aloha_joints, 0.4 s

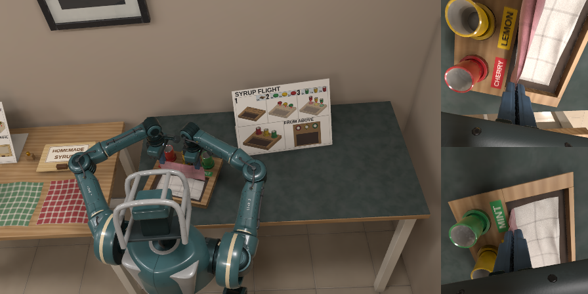R joints 104 4 -88 72 -77 97 -19, 475 42 118, 0 0 -100, -100 4 0, 2. L joints 108 42 -94 94 104 -97 -40, 479 199 117, 0 0 -100, -100 4 0, 2. Torso joints 256. Base. Camera -569 -455 1547, 61 23 -76, 24 -97 -10
[1.886, 0.732, -1.648, 1.636, 1.815, -1.694, -0.699, 0.02, 1.817, 0.065, -1.544, 1.255, -1.347, 1.685, -0.328, 0.02, 0.256, 0.000, 0.000, 0.000]

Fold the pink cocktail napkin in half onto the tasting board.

[1.880, 0.738, -1.649, 1.649, 1.810, -1.687, -0.702, 0.03, 1.813, 0.069, -1.547, 1.269, -1.349, 1.678, -0.310, 0.03, 0.256, 0.000, 0.000, 0.000]
